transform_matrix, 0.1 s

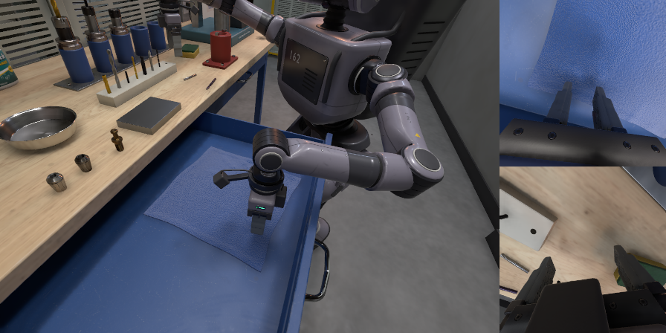R 486 -364 961, 0 0 -100, 0 -100 0, 94. L 484 380 793, 1 0 -100, -58 -81 0, 34. Camera 676 666 1260, -36 -66 -66, -90 43 6
right matrix: 1.000 -0.001 0.001 0.486 -0.001 -1.000 0.001 -0.364 0.001 -0.001 -1.000 0.961; gripper: 0.094
left matrix: 0.814 -0.581 0.008 0.484 -0.581 -0.814 0.000 0.380 0.007 -0.004 -1.000 0.793; gripper: 0.034

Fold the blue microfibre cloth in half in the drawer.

right matrix: 1.000 -0.001 0.000 0.486 -0.001 -1.000 0.001 -0.364 0.000 -0.001 -1.000 0.960
left matrix: 0.727 -0.686 0.014 0.508 -0.686 -0.727 0.010 0.425 0.003 -0.017 -1.000 0.790
